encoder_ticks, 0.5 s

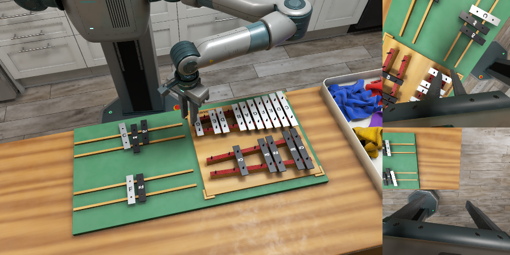R joints -16 135 28 110 132 -80 34, 480 -364 1141, 0 0 -100, 0 -100 0, 128. L joints 94 56 -93 129 92 -89 30, 470 264 897, 0 0 -100, -69 -73 0, 28. Torso joints 628. Base. Camera 1095 259 1727, -57 1 -82, 6 100 -3
1863,3582,2365,3302,3550,1134,2438,128,3120,2685,993,3516,3094,1035,2384,28,628,0,0,2048

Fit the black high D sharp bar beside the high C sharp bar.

1864,3581,2365,3303,3549,1134,2438,128,3107,2557,1006,3504,3092,1034,1829,28,628,0,0,2048
